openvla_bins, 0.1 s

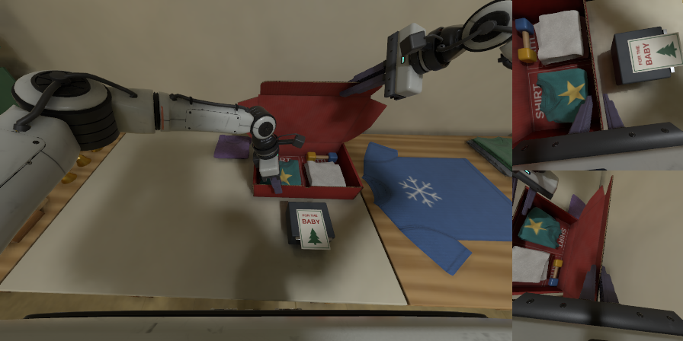R 259 -233 492, -39 -6 92, 2 -100 -5, 9. L 74 52 581, 26 63 74, -3 77 -64, 26. Base. Head 0 50. Camera 551, 0 -64 -77

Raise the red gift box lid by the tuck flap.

128 128 128 128 128 128 18 128 128 128 128 128 128 52 128 128 128 128 128
